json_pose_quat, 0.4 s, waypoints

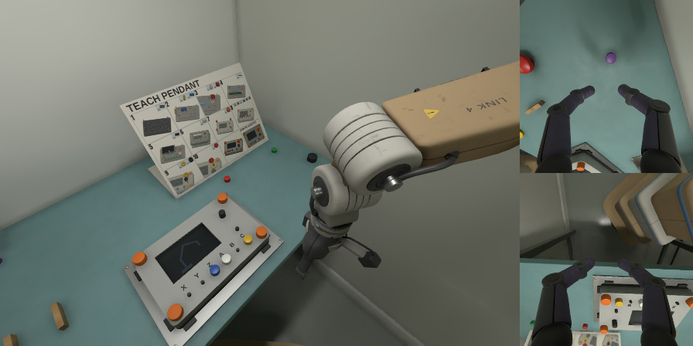R 296 -89 107, 0 0 -100, -77 64 0, 34, tips 0 -26 146, 0 25 147. L 287 645 89, 0 -2 -100, 94 33 -1, 35, tips 0 26 146, 0 -25 147. Base. Camera 99 9 563, 69 4 -72, 7 -100 0
{"right": {"position": [0.296, -0.089, 0.107], "rotation": [0.001, -0.423, 0.906, -0.001], "gripper": 0.034, "thumb": [0.000, -0.026, 0.146], "index": [0.000, 0.025, 0.147]}, "left": {"position": [0.287, 0.645, 0.089], "rotation": [0.004, 0.577, 0.817, -0.008], "gripper": 0.035, "thumb": [0.000, 0.026, 0.146], "index": [0.000, -0.025, 0.147]}, "base": [0.000, 0.000, 0.000]}

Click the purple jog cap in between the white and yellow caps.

{"left": {"position": [0.284, 0.683, 0.071], "rotation": [0.000, 0.577, 0.816, -0.001], "index": [0.000, -0.026, 0.147]}, "base": [0.000, 0.000, -0.001]}
